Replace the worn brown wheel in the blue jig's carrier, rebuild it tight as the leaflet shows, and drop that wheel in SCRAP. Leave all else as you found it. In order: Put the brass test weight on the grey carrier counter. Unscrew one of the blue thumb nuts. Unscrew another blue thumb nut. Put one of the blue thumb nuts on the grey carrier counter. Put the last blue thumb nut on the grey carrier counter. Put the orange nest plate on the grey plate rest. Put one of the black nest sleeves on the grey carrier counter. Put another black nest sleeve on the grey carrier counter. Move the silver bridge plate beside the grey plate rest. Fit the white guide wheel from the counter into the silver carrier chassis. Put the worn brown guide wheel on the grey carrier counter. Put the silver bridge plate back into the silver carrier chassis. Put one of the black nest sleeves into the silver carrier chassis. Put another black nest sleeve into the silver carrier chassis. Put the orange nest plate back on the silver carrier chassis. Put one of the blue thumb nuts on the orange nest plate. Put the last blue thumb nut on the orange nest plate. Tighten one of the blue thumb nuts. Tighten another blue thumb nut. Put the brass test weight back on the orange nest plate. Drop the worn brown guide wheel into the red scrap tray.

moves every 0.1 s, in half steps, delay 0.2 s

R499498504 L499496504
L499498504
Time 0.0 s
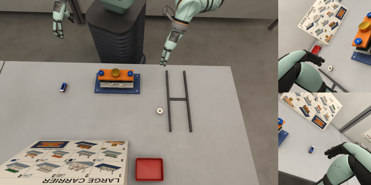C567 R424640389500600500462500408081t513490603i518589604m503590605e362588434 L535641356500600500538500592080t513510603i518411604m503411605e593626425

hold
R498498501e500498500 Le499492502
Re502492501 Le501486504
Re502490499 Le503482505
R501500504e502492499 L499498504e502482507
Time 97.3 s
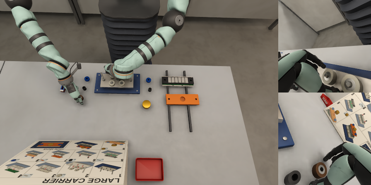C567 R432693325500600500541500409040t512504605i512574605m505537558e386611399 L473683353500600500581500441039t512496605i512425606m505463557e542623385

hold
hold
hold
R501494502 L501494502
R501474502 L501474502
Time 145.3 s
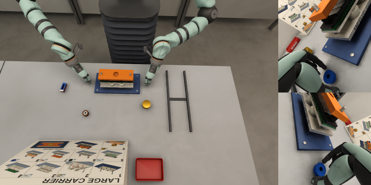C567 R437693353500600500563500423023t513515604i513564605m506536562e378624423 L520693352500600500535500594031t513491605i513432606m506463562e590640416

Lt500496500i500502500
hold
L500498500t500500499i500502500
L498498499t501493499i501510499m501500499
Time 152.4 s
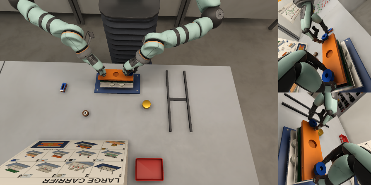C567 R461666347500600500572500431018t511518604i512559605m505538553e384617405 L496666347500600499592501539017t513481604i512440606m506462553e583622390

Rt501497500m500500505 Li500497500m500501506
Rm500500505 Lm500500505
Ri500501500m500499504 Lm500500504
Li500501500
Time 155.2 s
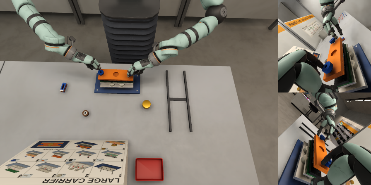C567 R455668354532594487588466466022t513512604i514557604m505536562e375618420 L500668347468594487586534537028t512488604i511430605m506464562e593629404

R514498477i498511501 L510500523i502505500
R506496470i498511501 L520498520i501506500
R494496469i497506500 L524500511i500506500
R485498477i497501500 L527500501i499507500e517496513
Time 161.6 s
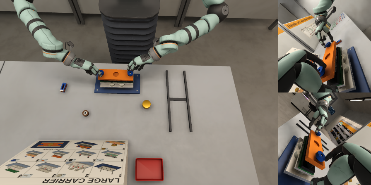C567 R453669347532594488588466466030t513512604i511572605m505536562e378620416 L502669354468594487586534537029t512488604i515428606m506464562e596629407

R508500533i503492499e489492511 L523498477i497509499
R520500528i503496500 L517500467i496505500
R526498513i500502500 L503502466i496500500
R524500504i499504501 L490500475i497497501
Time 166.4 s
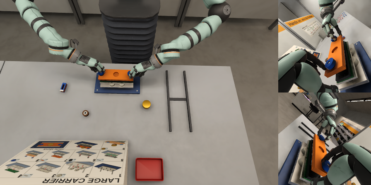C567 R458670351531594488588467467025t513512604i515563605m505536562e379620416 L502669345469594487587534537026t512488604i513434605m506464562e594625401

R515488491511502530500i498500499e510452445 L486490507512500470500
R516488496511502530500i500494500 L487488509512500470500
R513486499511502528500i501492500 L489486511512500472500
R508488502506476522500 L489488511509476480500e474496481
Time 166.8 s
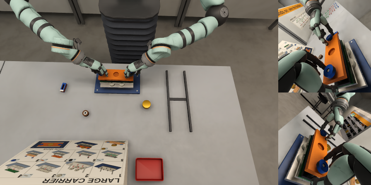C567 R460668348512599495593487465030t513512604i511573605m505536562e380612406 L498668346488599495591513539026t512488604i513434605m506464562e588622394

R501494502501430513500 L494494507504436491500e479528509
R501496502501400504500 L499498504501410498500e475548524
R504496501502392501500 L502496501500402500500
R504496501501416498500 L502498501500400500500
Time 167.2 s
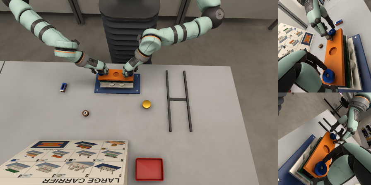C567 R461667348499600499600501499027t513512604i512567605m505536562e386607397 L496667347501600500575499566026t512488604i513434605m506464562e583621390

R504496501501460498500 L499498502498398499500
R501496502 L499496504496422499500
L498496506496464499500
hold
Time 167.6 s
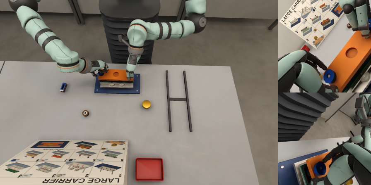C567 R461667347500600500589500546027t513512604i513566605m505536562e396608389 L497667347499600501511499599026t512488604i513434605m506464562e570634396

hold
hold
hold
Rt500502500i500497500 Lt500497500i500503500
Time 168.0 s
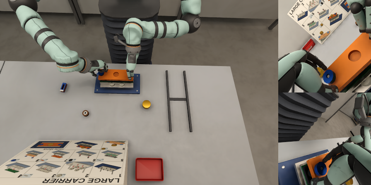C567 R461667348500600500589500546027t513512604i513566605m505536562e396608389 L496667347500600499502501600026t512488604i513434605m506464562e566637398

Rt500504500i500495500 Lt500495500i500505500
Ri500495500 Li500505500
Rt500504500i500495500 Lt500496500i500505500
Rt500504500i500495500 Lt500496500i500505500
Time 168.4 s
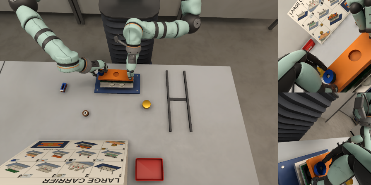C567 R461667348500600500589500546023t513514604i513563605m505536562e396608389 L496667347500600499502501600022t512485604i513437605m506464562e566637398

Rt500504500i500495500 L502498501i500506500
Rt500504500i500495500 Lt500497500i500506500
Rt500504500i500499500 Lt500497500i500506500
Rt500504500 Lt500499500i500502499
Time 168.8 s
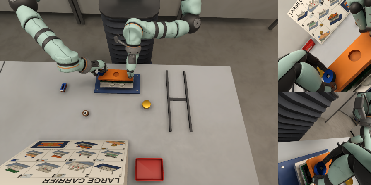C567 R461667348500600500589500546017t513518604i513559606m505536562e396608389 L496667347500600499502501600015t513481604i513443606m506464562e566637398

Rt500504500 Lt501495499i501506498m500500499
Rt500502500i501494499 Lt501491498i502510497m500500497
Rt500506499i501489498m500500498 Lt501490498i502511497
R501498502500508500500t501509497i502486496m500500497 L501496502500506500500t500490498i501511497m500500497
R501498502500546500500 L501498502500546500500i501511497m500500497
R499498502499588502500t501511497i502487497m500500497 L499498504500588500500
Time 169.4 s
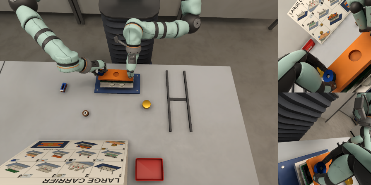C567 R461667348500600500589500546013t513521605i513558606m505536562e396608389 L496667347500600499502501600013t513480604i513445605m506464560e566637398

R497498503500606500500i501488497 L501496504500606500500m500500497
R497498503498608499500m500500497 L503498505502610501500
R498498506498606499500t506510498e468506533 L503498503502608501500
R502498509499604498500 L503496503502604501500m500500498
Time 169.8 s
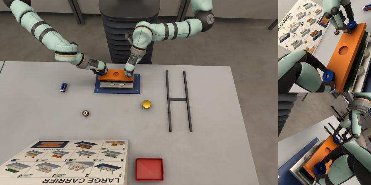C567 R461667347498600500600502491012t510522604i514556605m505537558e387607396 L496667347501600499554500584012t513479604i512444605m506464557e579627393

R502498509499606498500t510509499m500500497 L503496503502604501500e487462470
R503496505497604497500 L503496503501602502500
R503494503496570499500 L503496503501568504500t499493498m500499498
R507496506496526499500 L503496503501526502500
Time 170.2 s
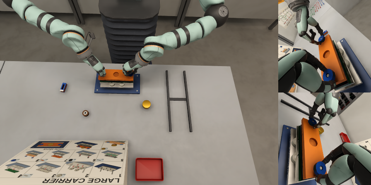C567 R461667347499600501563502422011t508523604i513556605m505537556e383612402 L496667347502600500598498519012t513478604i512443605m506464555e582614385

Rt508511497i501490497m500501499 L503496503500506500500
R507496506500502500500
hold
hold
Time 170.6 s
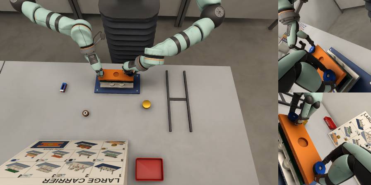C567 R460667347500600499537499407012t511522604i513555605m505537554e386618404 L496667347500600500599500488013t514479604i512444605m506463553e578614383

R507496504500528500500 L505496505500528500500
R507496504500554500500 L505496505500552500500
R507496504500540500500 L505496503500538500500
L505496503500514500500
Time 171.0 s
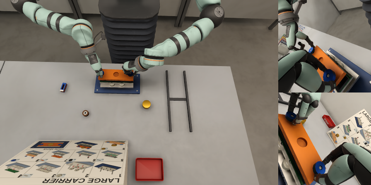C567 R460667347500600500528500404012t511522604i513555605m505538553e387620404 L496667347500600500598500479013t513479604i512443605m506463553e577613382

R507496504 Lt498494499
Lt498493499i502513497
L504498501498504499500t498492498i502513496
L506498502498528499500
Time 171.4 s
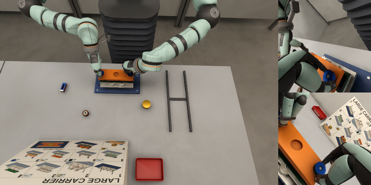C567 R460667347500600500511500401013t510521604i513555605m505538553e391623404 L496667347499600500593501463013t513479604i512444605m506463553e573613381

L506496502501550498500
L504496501501538498500
hold
hold
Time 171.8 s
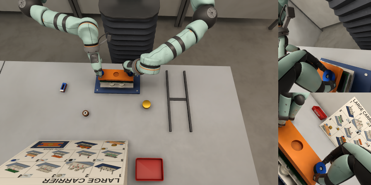C567 R461667348500600500511500401013t513521604i513556605m505538553e391623404 L496667347500600500583500445012t513478604i512443605m506463553e568612379

hold
Rt502506499i500495499 Lt498496499i501507498
Rt500499500i500499500 Lt501500500i500501500
Ri500501500 Lt500501500i500499500
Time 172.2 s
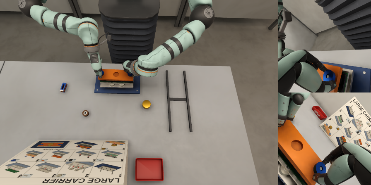C567 R461667348500600500511500401014t514521604i512556605m505538553e391623404 L496667347500600500580500440013t514478604i512443605m506463553e566612379

Rt500498500i500502500 Lt500502500i500499500
Ri500502500 Lt499503500i500499500
Rt500498500i500503500 Lt499504500i500498500
Rt500492500i500508500m500499503 L501498502t500509500i501491499m500501504
Rt500491500i500510500m500500505 Lt499514500i501484499m500501506
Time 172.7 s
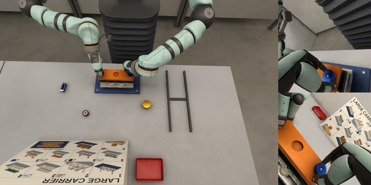C567 R461667348500600500511500401017t513519605i512558605m505538553e391623404 L496667347500600500580500440017t514481604i512440606m506463553e566612379

Rt500493500m500500505 Lt500514501m500501507
Rm500500505 Lt499509500i500492500m499500505
Rm500500504 Lm499500504
Rm500499504
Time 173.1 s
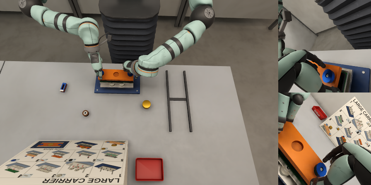C567 R461667348500600500511500401029t513511605i512568605m505537558e391623404 L496667347500600500580500440037t513494605i513425605m506464559e566612379

Lt500501500
Rm500500501
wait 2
R501486502 L501484502
R501466502 L501462502
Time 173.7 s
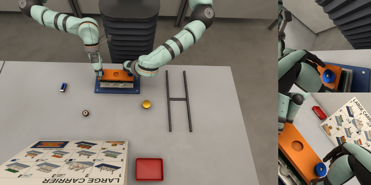C567 R461667348500600500511500401030t513510605i512569605m505537562e391623404 L496667347500600500580500440040t513497604i513424605m505464562e566612379

R497454495 L508450492500494500500
R491454481 L522452471500484500500
R479460455499494502500 L526464463500470500500
R464472424499488502500 L523478469500454500500
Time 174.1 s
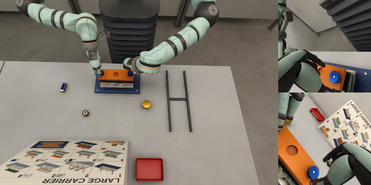C567 R460660346500600500511500401030t513510605i512569605m505537562e390621402 L498659345500600500582499443040t513497604i512424605m505464562e568608378

R455482405500486500500 L519490474499444502500
R452492400500486500500 L520494472499438502500
R452508400498486499500 L523494467500438500500
R453532405498484499500 L527496462500438500500
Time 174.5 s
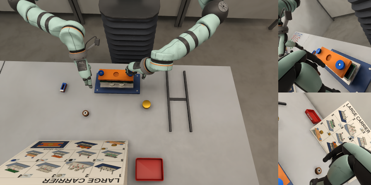C567 R452655328499600500519501402030t513510605i512569605m505537562e389614398 L502655338500600500597500477040t513497604i512424605m505464562e576606379

R459560421498486499500 L527500460499438502500e529488508
R470586440498492499500 L529504462499440502500
R481596464498494499500 L526508465498440499500
R490592483498494501500 L522514471498438499500
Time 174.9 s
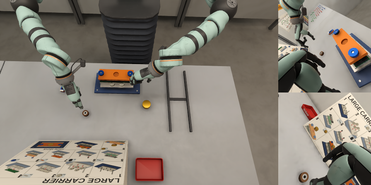C567 R442666309500600501530501405030t513510605i512569605m505537562e394612393 L508656328500600501597500525040t513497604i512424605m505464562e584604381

R497578497 L520528472500438500500
R499558504 L523548469500440500500
R501534504 L520572470498444499500
L516594477498450499500
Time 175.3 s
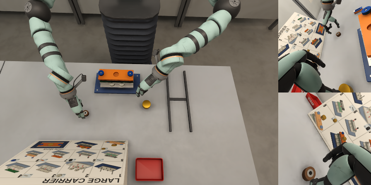C567 R440685305500600501533501406030t513510605i512569605m505537562e403619391 L513661321500600501575500567040t513497604i512424605m505464562e587603382

R501500502498500499500 L510590486499462498500
L503568497499474498500
L501542502498484499500
L501516504
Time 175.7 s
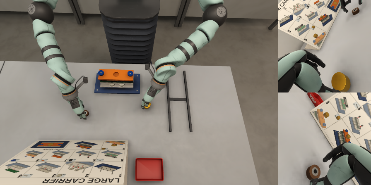C567 R441688305500600500533500406030t513510605i512569605m505537562e405621391 L516680316500600501548499588040t513497604i512424605m505464562e581614384

hold
hold
hold
hold
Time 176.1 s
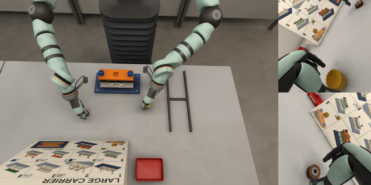C567 R441688305500600500533500406030t513510605i512569605m505537562e405621391 L517684316500600500544500590040t513497604i512424605m505464562e578618386

L499498502
hold
L499496502
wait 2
R501508504t499503500i500497500 L501510502t500498500i500502500
R501518504t500503500i501497500 L501524502500498500500t500496500i500505500
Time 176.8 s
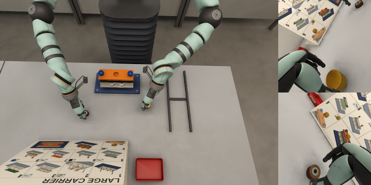C567 R441688305500600500533500406030t513510605i512569605m505537562e405621391 L516684316500600500544500590040t513497604i512424605m505464562e578618386

R501518502t500507499i501493499m500500498 L501528502t500498500i500502500
R501516504t500501500i500499500m500500501 L502524501
R501508504t500504500i500495500m500499500 L499512502
Rt500499500i500502500m500500501
